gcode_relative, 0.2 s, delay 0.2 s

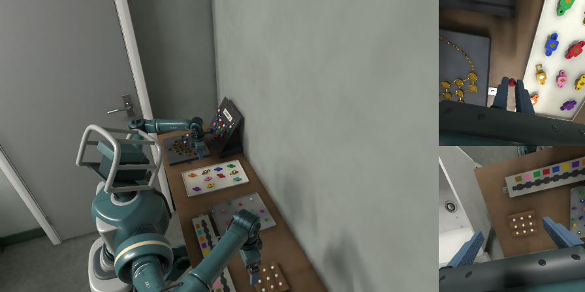R 353 -326 237, 0 0 -100, 0 100 0, 110. L 391 421 66, 1 -1 -100, -7 -100 1, 14. Base. Camera 157 -792 1124, 21 75 -63, 95 -31 -5

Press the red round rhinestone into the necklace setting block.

T2 G91 G1 X-11.7 Y44.2 Z-0.8 A0.2 B0.2 C1.0 S0.0
